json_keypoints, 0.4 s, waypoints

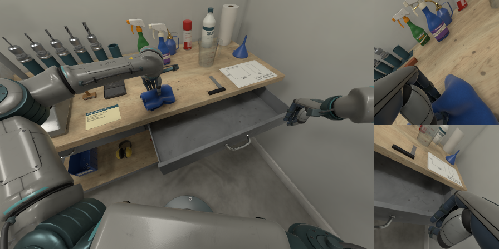R 456 -352 227, -1 -1 -100, 100 2 -1, 5, tips 15 37 122, 21 58 122, 4 58 123, -12 58 119, -28 60 108. L 616 206 201, 0 0 -100, -86 -51 0, 15, tips 14 -18 122, 20 -47 119, 4 -48 124, -12 -48 120, -28 -50 106. Camera 124 8 609, 58 6 -81, 10 -100 0
{"right": {"points": [456.4, -351.0, 346.6, 443.0, -352.5, 226.7, 468.2, -351.9, 226.5], "thumb": [14.8, 37.4, 121.9], "index": [21.0, 57.8, 121.8], "middle": [3.9, 57.5, 123.2], "ring": [-12.1, 58.2, 119.3], "little": [-27.6, 59.9, 107.6]}, "left": {"points": [616.6, 206.4, 321.1, 601.3, 197.1, 201.2, 631.0, 214.7, 201.0], "thumb": [13.9, -18.3, 121.8], "index": [19.8, -47.4, 118.6], "middle": [4.2, -48.1, 123.5], "ring": [-12.4, -48.4, 119.9], "little": [-28.1, -50.0, 106.0]}}

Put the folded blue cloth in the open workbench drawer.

{"right": {"points": [455.5, -351.4, 346.9, 441.9, -352.8, 226.9, 467.7, -352.2, 226.8], "thumb": [14.7, 37.2, 122.0], "index": [21.0, 57.7, 122.2], "middle": [4.0, 57.6, 123.2], "ring": [-12.1, 58.2, 119.4]}, "left": {"points": [607.9, 201.3, 369.1, 598.8, 195.8, 249.1, 616.3, 206.1, 249.0], "thumb": [16.9, -37.2, 117.8], "index": [19.9, -39.4, 115.4], "middle": [4.6, -42.6, 120.5], "ring": [-12.3, -48.2, 119.5], "little": [-28.0, -49.8, 106.0]}}
